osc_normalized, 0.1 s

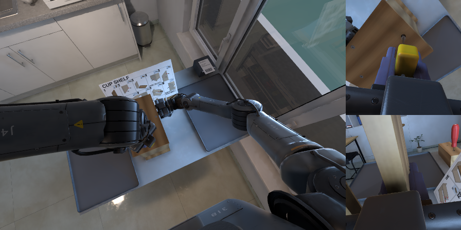R 506 11 220, 3 100 1, 100 -3 0, 20. L 330 33 426, -1 1 -100, -53 85 1, 26. Base. Camera 209 -21 962, 30 -13 -94, -40 -92 0

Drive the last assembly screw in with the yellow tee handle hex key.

[0.000, 0.000, 0.000, 0.000, 0.000, 0.000, 1.00, 0.000, 0.000, 0.000, 0.003, 0.005, -0.320, 1.00, 0.000, 0.000, 0.000]
